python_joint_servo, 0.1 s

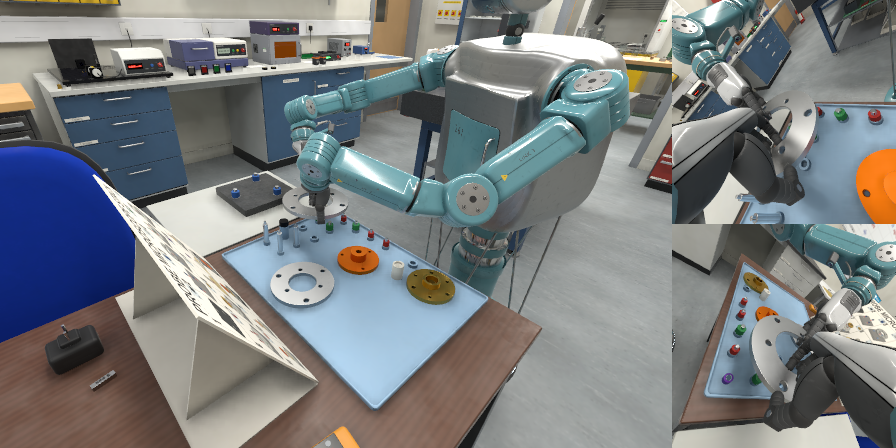R joints 76 32 -68 82 93 -65 -44, 549 -91 89, 0 1 -100, 10 99 1, 22, tips 16 21 108, 17 72 108, 6 45 63. L joints 65 8 -38 66 69 -89 -60, 564 37 88, 0 -1 -100, 10 99 -1, 22, tips 17 -22 107, 17 -73 108, 7 -45 62. Torso joints 226. Base. Camera 740 722 514, -26 -81 -53, -96 29 3
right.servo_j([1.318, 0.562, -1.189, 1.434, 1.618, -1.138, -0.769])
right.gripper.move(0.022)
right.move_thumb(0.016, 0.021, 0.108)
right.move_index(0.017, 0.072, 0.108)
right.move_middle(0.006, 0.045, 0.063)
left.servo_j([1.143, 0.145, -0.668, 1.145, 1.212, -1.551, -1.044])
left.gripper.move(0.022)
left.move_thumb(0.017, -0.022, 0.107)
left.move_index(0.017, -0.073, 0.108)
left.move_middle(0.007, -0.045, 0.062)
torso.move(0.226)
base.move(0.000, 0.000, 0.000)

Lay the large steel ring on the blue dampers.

right.servo_j([1.321, 0.565, -1.188, 1.435, 1.617, -1.140, -0.765])
right.gripper.move(0.007)
right.move_thumb(0.018, 0.037, 0.102)
right.move_index(0.019, 0.057, 0.102)
left.servo_j([1.144, 0.144, -0.666, 1.147, 1.215, -1.555, -1.042])
left.gripper.move(0.006)
left.move_thumb(0.017, -0.035, 0.103)
left.move_index(0.020, -0.057, 0.100)
base.move(0.018, -0.037, 0.000)
